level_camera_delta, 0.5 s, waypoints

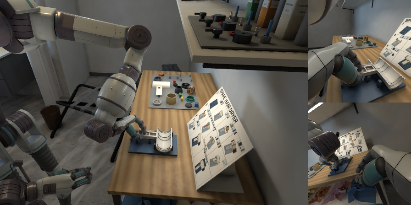R -271 661 481, 40 50 77, 92 -25 -32, 6, tips 22 45 153, 30 71 155, 6 71 154. L -47 657 699, 63 77 9, -14 22 -96, 21, tips 23 -43 152, 29 -71 151, 5 -98 156. Base. Camera 728, 1 56 83, 100 -2 0

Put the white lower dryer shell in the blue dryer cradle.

R500500500500500500501t500501499i500500500m500500500 L499505500497499497485t497484494i500500500m501519495 B500500500
